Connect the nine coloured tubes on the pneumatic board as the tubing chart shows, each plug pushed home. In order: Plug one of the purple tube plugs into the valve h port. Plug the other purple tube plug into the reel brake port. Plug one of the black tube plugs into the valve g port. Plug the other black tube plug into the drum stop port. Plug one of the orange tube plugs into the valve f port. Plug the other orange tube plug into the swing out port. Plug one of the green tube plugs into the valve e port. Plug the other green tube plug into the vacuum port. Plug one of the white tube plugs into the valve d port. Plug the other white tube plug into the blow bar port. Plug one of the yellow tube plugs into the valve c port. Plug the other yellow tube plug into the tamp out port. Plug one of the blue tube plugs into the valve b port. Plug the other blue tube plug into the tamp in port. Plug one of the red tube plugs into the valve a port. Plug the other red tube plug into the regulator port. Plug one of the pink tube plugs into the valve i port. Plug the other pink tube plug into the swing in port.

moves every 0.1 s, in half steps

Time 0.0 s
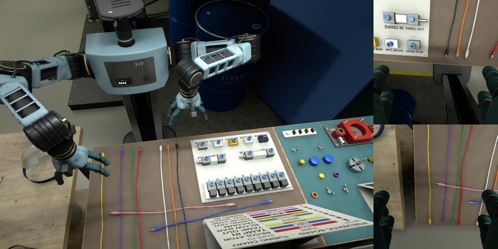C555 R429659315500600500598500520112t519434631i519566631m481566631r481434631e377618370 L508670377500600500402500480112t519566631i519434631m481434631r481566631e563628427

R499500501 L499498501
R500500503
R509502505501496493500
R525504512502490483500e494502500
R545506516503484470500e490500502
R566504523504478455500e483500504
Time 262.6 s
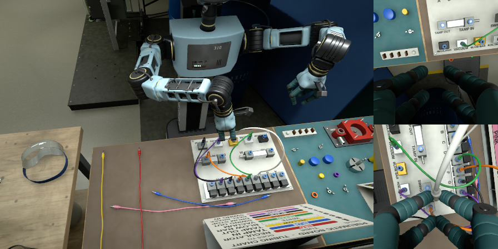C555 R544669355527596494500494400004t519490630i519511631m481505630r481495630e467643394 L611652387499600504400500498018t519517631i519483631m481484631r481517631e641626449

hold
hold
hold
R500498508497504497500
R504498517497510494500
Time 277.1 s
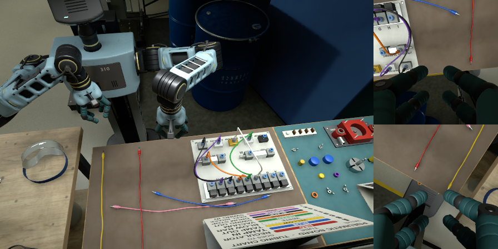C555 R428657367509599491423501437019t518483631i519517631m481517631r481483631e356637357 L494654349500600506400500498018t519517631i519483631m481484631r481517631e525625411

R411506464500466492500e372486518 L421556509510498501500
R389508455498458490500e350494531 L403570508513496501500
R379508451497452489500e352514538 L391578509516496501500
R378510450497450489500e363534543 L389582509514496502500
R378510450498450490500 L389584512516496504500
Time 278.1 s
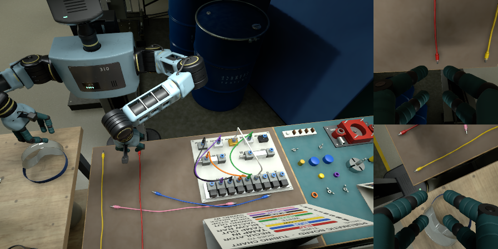C555 R384661347528596500476507403019t518483631i519517631m481517631r481483631e309648373 L454685352498597526400500492018t519517631i519483631m481484631r481517631e510629392

R392510449497450492500 L387580511516494504500e421532438
R412508457497450492500 L383570506519494503500
R436506466495450490500 L378560505521492503500
R462506476497450489500 L374550501524492503500
R482504484497450489500 L376544503526492505500
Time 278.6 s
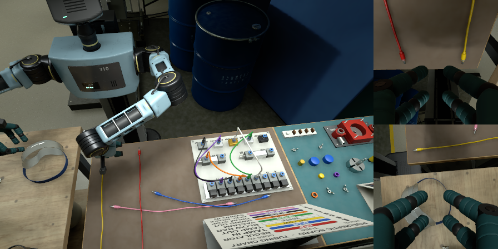C555 R367662339534594509511506401019t518483631i519517631m481517631r481483631e303652379 L430699353496592539401501488018t519517631i519483631m481483631r481517631e491636379

R495502490498450490500 L391546503521494503500
R504500493498450490500 L415554506516494504500
R507500495498450490500e518498481 L447566511510496504500
R507500495498454490500e512488490 L474572514
R506500497497462492500e508484491 L491564513
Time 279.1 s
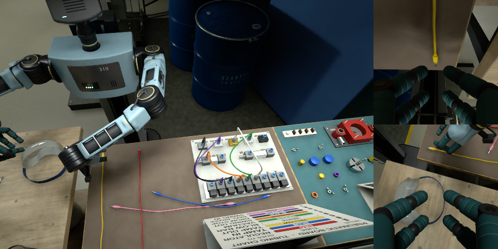C555 R366663337535591521545503411019t518483631i519517631m481517631r481483631e305653376 L413710354493586550401501485018t519517631i519483631m481483631r481517631e476647374

R504500498497474494500 L498548511
R503498500498484496500 L500526506
hold
hold
R503498503
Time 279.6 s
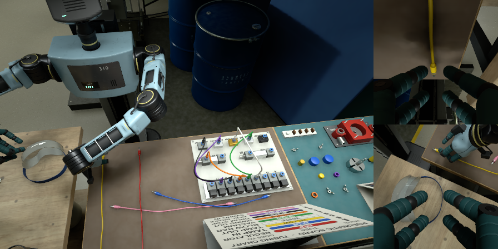C555 R366663336536590524556500417019t518483631i519517631m481517631r481483631e306651375 L413717355493586550401500485018t519517631i519483631m481483631r481517631e475650374

hold
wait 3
R506498503 L503500503
hold
hold
L503498503
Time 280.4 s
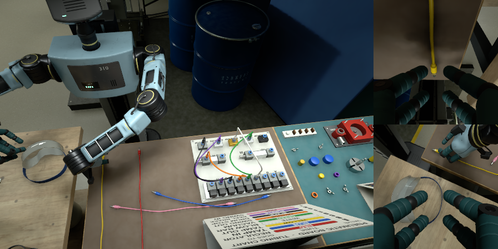C555 R367663336536590524556500417019t518483631i519517631m481517631r481483631e306651375 L413717355492587550401500485018t519517631i519483631m481484631r481517631e476650374

hold
hold
L503516514500496500500t500495500i500505500m500505500r500495500
L505532527500494500500
L504546534500492500500t500495500i500505500m500505500r500495500
L501546534t500498499i500502499m500502499r500498499
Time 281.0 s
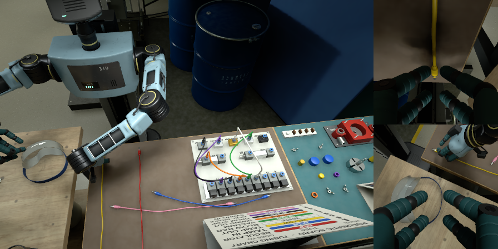C555 R367663336536590524556500417019t518483631i519517631m481517631r481483631e306651375 L413721358491587549402500482009t519512631i519487631m481488631r481513631e478651374

L500536530500496500500t500495498i500507497m500507497r500493497
L497522527t500499499i500502499m500502499r500497499
L498512523t500496499i500506498m500506498r500494498
L498504523t500495498i500508497m500509497r500491497
L497500524t500494498i500509496m500510496r500491496
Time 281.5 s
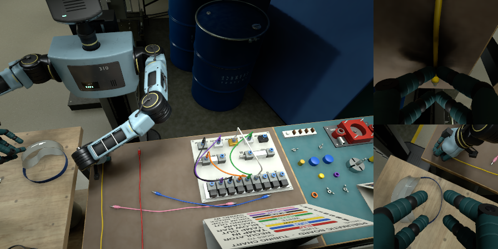C555 R367663336536590524556500417019t518483631i519517631m481517631r481483631e306651375 L413726363491586549402500481000t519507629i519493629m481494629r481507629e479653374

L496498531t500504502i500495502m500496502r500504502
L495498544t500504502i500496503
L492500556
L492500565
L490500567i500499500
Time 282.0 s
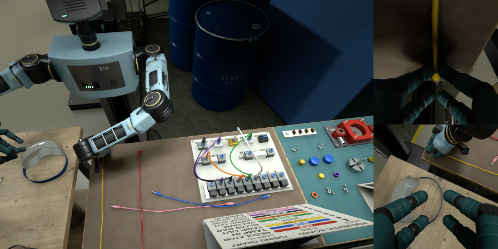C555 R367663336536590524556500417019t518483631i519517631m481517631r481483631e306651375 L411726371491587549402500481004t519510631i519490631m481490631r481510631e482651374

L491498560i500499500
L493498546
L497498530507502501500
L499498513516500504500t500506500i500494500m500493500r500506500
L500498503526500505500r500507500
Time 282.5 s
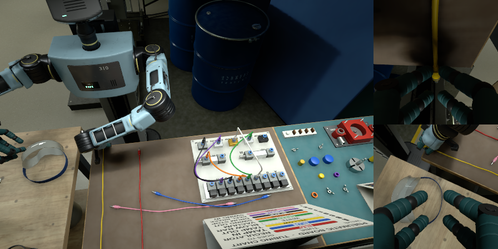C555 R367663336536590524556500417019t518483631i519517631m481517631r481483631e306651375 L410726380490585552402500481008t519512631i519488631m481489631r481511631e483651375

L503498497531500507500t500505500i500495500
L504498496534500507500
L504498496531500507500
L503498497521500503500
L501498501511500502500
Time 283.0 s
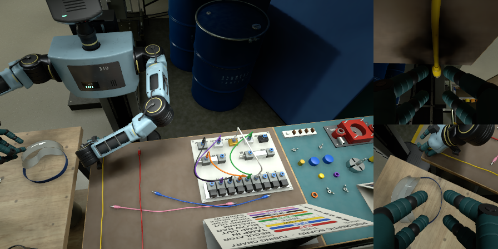C555 R367663336536590524556500417019t518483631i519517631m481517631r481483631e306651375 L410725379487572568402500481017t519517631i519483631m481483631r481517631e481659375

hold
hold
L501500501
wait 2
L499502510
L498504517e496492499
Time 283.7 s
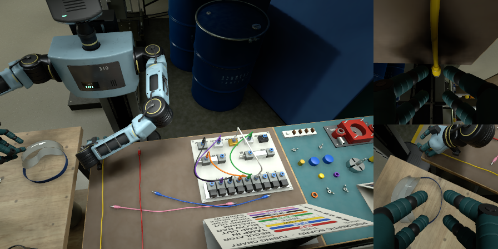C555 R367663336536590524556500417019t518483631i519517631m481517631r481483631e306651375 L410725379487571569402500481018t519517631i519483631m481483631r481517631e481660374

L498508520e496496499
L499508516e496502499
L499508510
hold
hold
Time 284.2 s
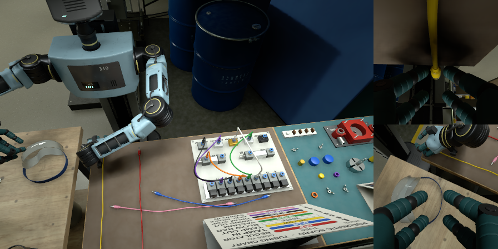C555 R367663336536590524556500417019t518483631i519517631m481517631r481483631e306652375 L409727381487571569402500481017t519517631i519483631m481483631r481517631e481660374

Lt500495500i500505500m500505500r500495500
hold
Lt500495500i500505500r500495500
Lt500495500i500505500m500505500r500495500
Lt500500499i500501500m500505500r500495500
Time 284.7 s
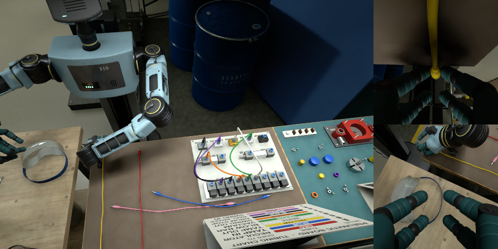C555 R367663336536590524556500417019t518483631i519517631m481517631r481483631e306652375 L409727381487571569402500481009t519512632i519487632m481488631r481511631e481660374

Lt500500499i500500499m500505500r500495500
Lm500505500r500495500
Li500503499m500501500r500499500
Lt500491496i500517493m500513493r500487493
Lt500482492i500529485m500525484r500475484
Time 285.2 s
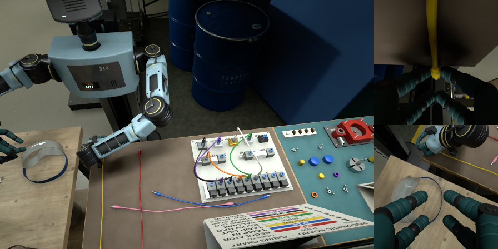C555 R367663336536590524556500417019t518483631i519517631m481517631r481483631e307652375 L409727381487571569402500481008t519512630i519488631m481494631r481506631e481660374

Lt500479489i500531481m500528480r500472480
Lt500485493i500522488m500520488r500480488
Lt500490496i500516493m500513493r500486493
hold
Lm500514493
Li500517492
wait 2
Lt500492497i500513494m500510495r500490495
Lt500494498i500510496m500508496r500492496
Lt500491496i500515493m500512493r500488493
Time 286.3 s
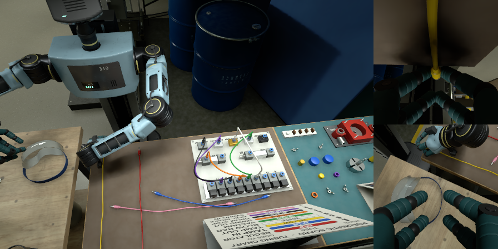C555 R367663336536590524556500417019t518483631i519517631m481517631r481483631e306652375 L409727381487571569402500481007t519512630i519489631m481494630r481506630e481660374

Lt500489496i500517493m500514493r500486493
Li500517492
Lm500514493r500486493
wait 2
R513506501499506504500 L503492503496504499500
R525518499496512507500 L503482503493506499500
R548534495495524514500 L501464501486512498500
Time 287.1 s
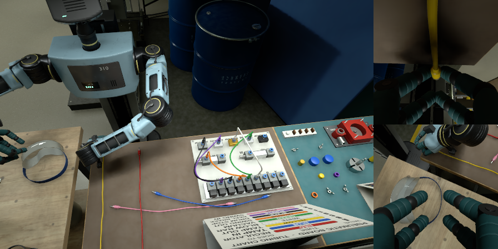C555 R368664336535591523554501416019t518483631i519517631m481517631r481483631e307652375 L409726381488572568402500482006t519511631i519489631m481494630r481505630e481659374

R569550493494532519500 L503448500480516498500
R583562489493540523500 L503426500470518497500
R594568489491544524500 L504408498464518497500
R597572489491548524500 L503390500463516499500
R600572489491548524500 L504380498462512497500t500488495i500519491m500516492r500484492e512400519
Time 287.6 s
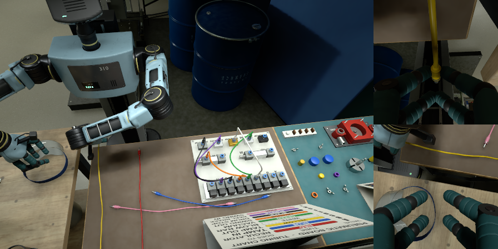C555 R384676333524596511530503405019t518483631i519517631m481517631r481483631e314653369 L409711380496584554400500494006t519511631i519489631m481494630r481505630e482645375

R597572489491548524500 L503372500463508499500t500486493i500522488m500519489r500481489e514398526
R594568489491544524500 L503370500462506497500t500484491i500526485m500522486r500478486
R578554492492536520500 L504368501462506500500t500482490i500529482m500525483r500475483
R559540495494526516500 L504366501462506500500t500480490i500532480m500528481r500472481
R534522499495516509500 L503366500462504500500t500478488i500535477m500531478r500469478
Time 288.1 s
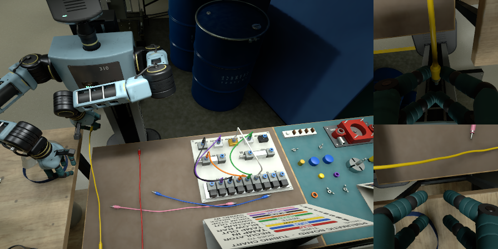C555 R400689331510599502502502400019t518483631i519517631m481517631r481483631e328654361 L410686379499596529400499499005t519511630i519489631m481495629r481505630e484625382

L504366498463504499500
R506504503 L508372500463504499500e508426551
L517378502465506500500m500530478
L538394505467510500500
L561410510472514501500
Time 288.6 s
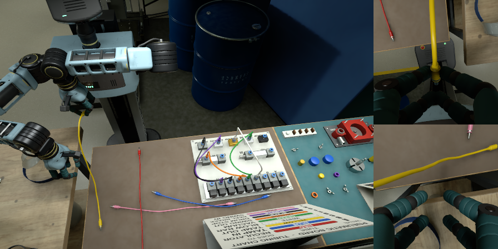C555 R402691330509600500498500400019t518483631i519517631m481517631r481483631e330654360 L412660378499600504400499502005t519510630i519489631m481495629r481505630e488611392

L590432512477518501500
R504498501 L613448516483522501500
R516500501 L628460520486524501500e616520554
R533504500 L634466523486524501500e619532563
R561510499 L627472521487522499500e607538563
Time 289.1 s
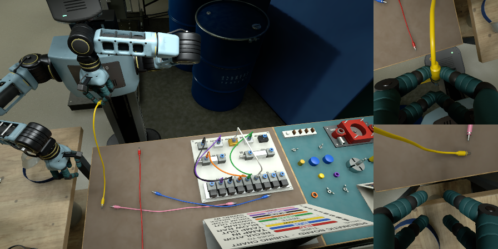C555 R404691330509600500498500400019t518483631i519517631m481517631r481483631e331654359 L433649381497599490401499517005t519510630i519489631m481495629r481505630e508612402

R588516499e574496478 L614476518490520499500e590540558
R605520498 L588482513493516499500
R606520497 L563488509496512499500
R589516498 L536494506
R566512499
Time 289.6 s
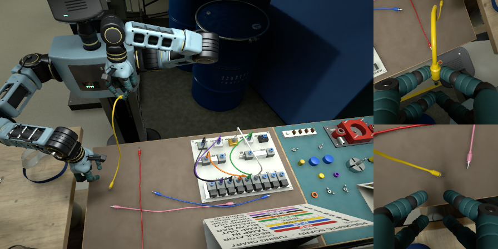C555 R423694329508600500498501400019t518483631i519517631m481517631r481483631e348654355 L451645383495599484404500527005t519510630i519489631m481495629r481505630e521618412

R540508501 L503498503t500484492i500528483m500524485r500476484
Lt500489496i500520490m500516492r500484491
Lt500491497i500517492m500513493r500487493
R499498501
Lt500490496
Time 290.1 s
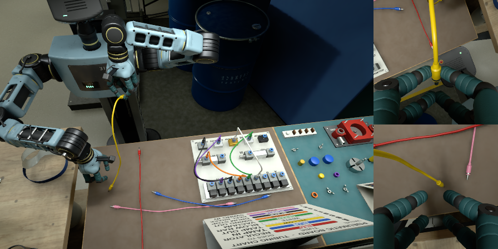C555 R428696329508600500498500400019t518483631i519517631m481517631r481483631e352654355 L452645383496599485404500528006t519512630i519489631m481494630r481505630e522618412

hold
hold
hold
R496500502 L494500503
hold
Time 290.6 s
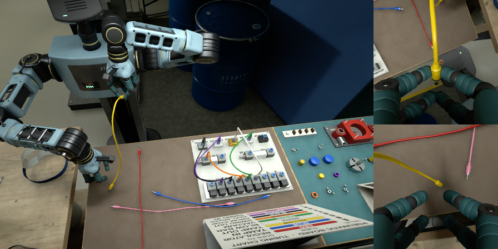C555 R428695329509600500498500400019t518483631i519517631m481517631r481483631e352654355 L452645383496599485404500528006t519512630i519489631m481494630r481505630e522618412

hold
hold
hold
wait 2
R497502500499494501500
R499506499499484504500
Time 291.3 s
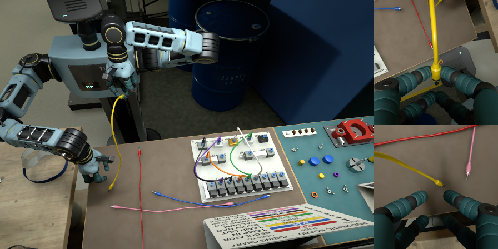C555 R428696329508600500499500400019t518483631i519517631m481517631r481483631e352654355 L451645383496599485404500528006t519512630i519489631m481494630r481505630e522618412

R498512496496468507500
R498520496496454510500
R500524494493444513500
R500528494495438514500
R501528493494434516500
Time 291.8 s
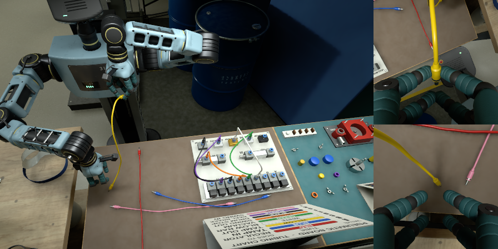C555 R428700328502600498529498404019t518483631i519517631m481517631r481483631e355655355 L451645383496599485404500528006t519512630i519489631m481494630r481505630e522618412

R501528493494434516500e525496499
R503532494492436514500
R503534494493442513500
R501542496495452512500
R498548496496466507500
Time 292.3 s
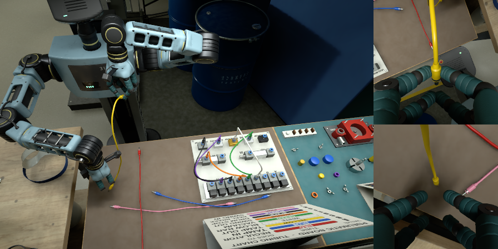C555 R428706326493600493566499425019t518483631i519517631m481517631r481483631e360655355 L451645383496599485404500528006t519512630i519489631m481494630r481505630e521618412

R496546496499480504500
R496538499499490501500
R496524499
hold
hold
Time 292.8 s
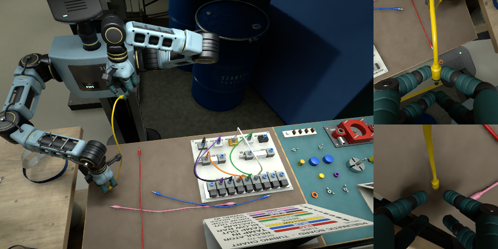C555 R428714325492599492573500431019t518483631i519517631m481517631r481483631e360659355 L451645383496599485404500528006t519512630i519489631m481494630r481505630e521618412

hold
hold
R497510503496498502500
R497524503492498503500
R496544502490496505500
R494554500490496505500
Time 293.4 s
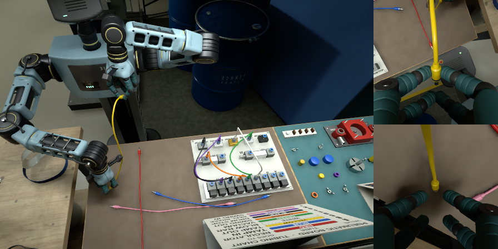C555 R427717325491599488573499432019t518483631i519517631m481517631r481483631e360660355 L451645383496599485404500528006t519512630i519489631m481494630r481505630e521618412

R494550497
R494540497
R496524499
hold
hold
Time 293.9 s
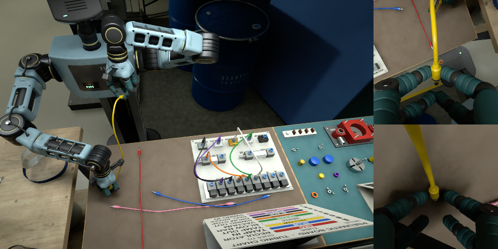C555 R427725324489598486574498433019t518483631i519517631m481517631r481483631e360663356 L451645383496599485404500528006t519512630i519489631m481494630r481505630e521618412

Rt500504500i500494500m500495500r500505500
hold
Rt500504500i500494499m500495500r500505500
Rt500504500i500494499m500495500r500505500
Rt500504500i500494500m500495500r500505500
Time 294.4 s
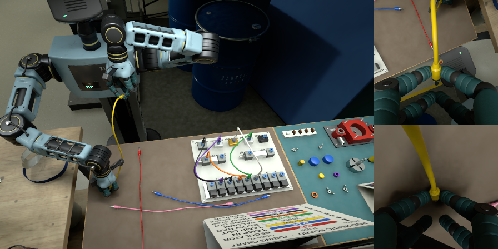C555 R427725324489598486574498433009t518487631i519512631m481511631r481488631e360663356 L451645383496599485404500528006t519512630i519489631m481494630r481505630e521618412

Rt500499500i500499500m500495500r500505500
Ri500500499m500495500r500505500
Rt500501500i500497499m500497500r500503500
Rt500511496i500484493m500487493r500512493
Rt500520491i500471484m500475484r500525484
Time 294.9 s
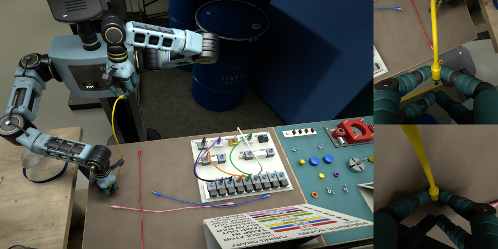C555 R427725324489598486574498433007t518487631i519510631m481506631r481494631e360663356 L451645383496599485404500528006t519512630i519489631m481494630r481505630e521618412

Rt500525485i500464475m500468475r500532475
Rr500531477
Rt500513494i500479486m500475484r500525484
Rt500507498i500486493m500483491r500517491
Rt500495503i500503502m500500501r500500501
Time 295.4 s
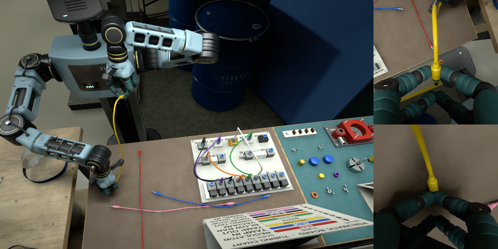C555 R427725324489598486574498433000t518493629i519503629m481505630r481495630e360663356 L451645383496599485404500528006t519512630i519489631m481494630r481505630e521618412

Rt500501500i500497499m500494497r500506498
Rt500502502i500500502m500498501r500502501
Rt500503501i500500501m500498500
Rt500504501
Rt500506497i500491496m500490495r500510495
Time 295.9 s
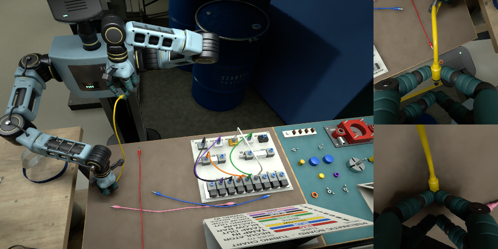C555 R427725324489598486574498433000t518492632i519506632m481507632r481493632e360663356 L451645383496599485404500528006t519512630i519489631m481494630r481505630e521618412

Rt500512494i500482491m500481490r500519490
Ri500481490m500481490r500519490
Rt500508495i500486492m500485492r500514492
Rt500499498i500498497m500497497r500502497
Rt500491500i500510499m500509499r500491499
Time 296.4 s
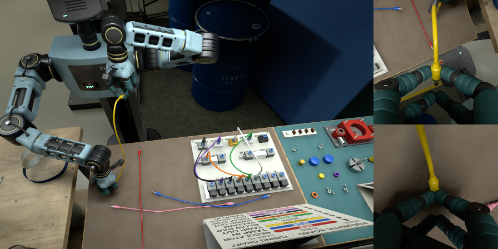C555 R427725324489598486574498433000t518493630i519505631m481506631r481494631e360663356 L451645383496599485404500528006t519512630i519489631m481494630r481505630e521618412

Rt500490501i500512501m500511500r500489500
hold
Ri500506501
hold
hold
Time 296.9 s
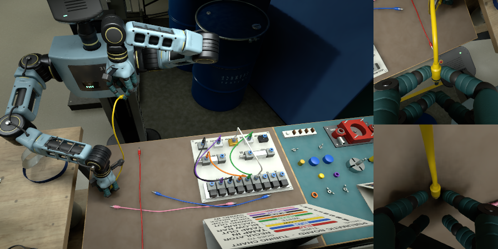C555 R427725324489598486574498433017t518483631i519517631m481516631r481483631e360663356 L451645383496599485404500528006t519512630i519489631m481494630r481505630e521618412

hold
R502476504
R506456508501498501500
R508438512
R509436514503496503500
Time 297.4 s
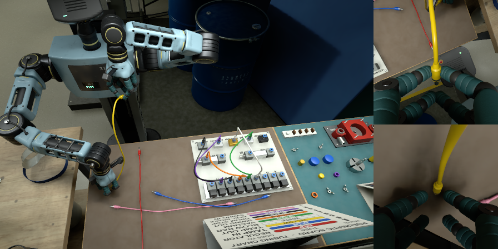C555 R428720325489598486575499434018t518483631i519517631m481517631r481483631e360661355 L451645383496599485404500528006t519512630i519489631m481494630r481505630e521618412

R506452511
R503472506
hold
hold
hold
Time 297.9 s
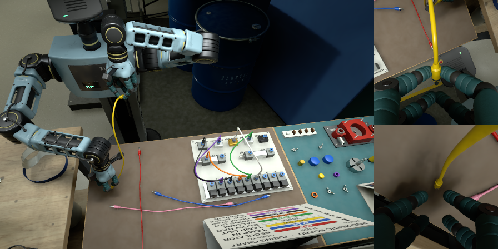C555 R429714326488598487576500435018t518483631i519517631m481517631r481483631e361659355 L451645383496599485404500528006t519512630i519489631m481494630r481505630e521618412

R497512497506506500500
R497526492514512499500
R497544489518516501500
R495554490518516501500
R494552495513510501500
